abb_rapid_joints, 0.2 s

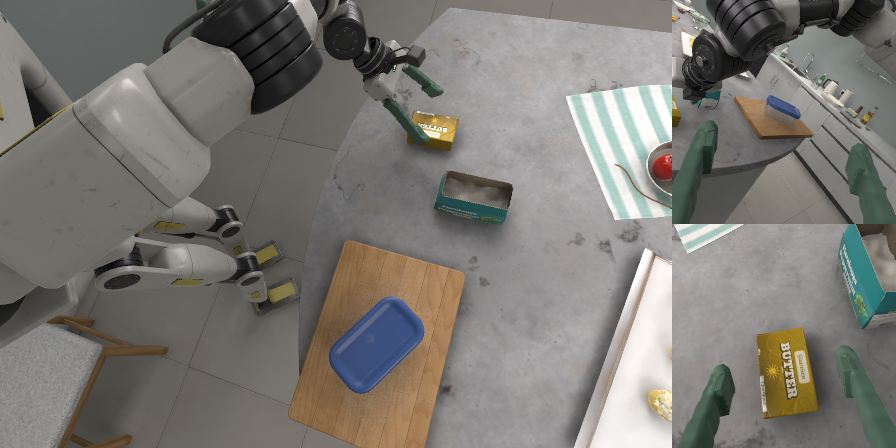R joints 106 -5 -128 65 -75 -15 29, 671 -177 83, 44 -45 -78, -71 -70 0, 100. L joints 44 50 -32 115 -48 30 -104, 433 107 279, 0 -99 -12, -93 -4 38, 124. Torso joints 572. Camera 382 -550 786, 2 34 -94, 88 -45 -15
T_ROB_R: MoveAbsJ [106.5,-5.3,-128.1,65.0,-75.1,-14.7,29.4], vmax, fine, tool0;
T_ROB_R: g_MoveTo 99.9;
T_ROB_L: MoveAbsJ [43.8,50.0,-31.5,114.8,-48.2,29.8,-104.2], vmax, fine, tool0;
T_ROB_L: g_MoveTo 124.0;
Set_torso [572.0];

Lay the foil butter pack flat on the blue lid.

T_ROB_R: MoveAbsJ [104.7,-5.2,-129.0,62.9,-73.4,-15.3,28.1], vmax, fine, tool0;
T_ROB_L: MoveAbsJ [43.9,49.9,-31.6,114.7,-48.3,29.8,-104.2], vmax, fine, tool0;
